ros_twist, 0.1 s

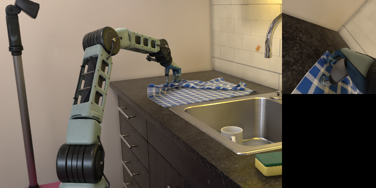R 822 521 923, 3 2 -100, 87 50 4, 47, tips 12 8 104, 20 67 105, 6 67 105, -8 34 55, -18 33 50. Camera 120 -1283 1328, 28 93 -23, 95 -30 -6

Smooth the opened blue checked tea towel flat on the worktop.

twist: {linear: {x: 0.011, y: 0.005, z: 0.000}, angular: {x: 0.00, y: 0.00, z: 0.00}}
gripper: {position: 0.058}
thumb: {thumb_x: 0.003, thumb_y: -0.018, thumb_z: 0.000}
index: {index_x: 0.000, index_y: 0.011, index_z: 0.000}
middle: {middle_x: 0.000, middle_y: 0.013, middle_z: 0.000}
ring: {ring_x: 0.000, ring_y: 0.000, ring_z: 0.000}
little: {little_x: 0.000, little_y: 0.000, little_z: 0.000}
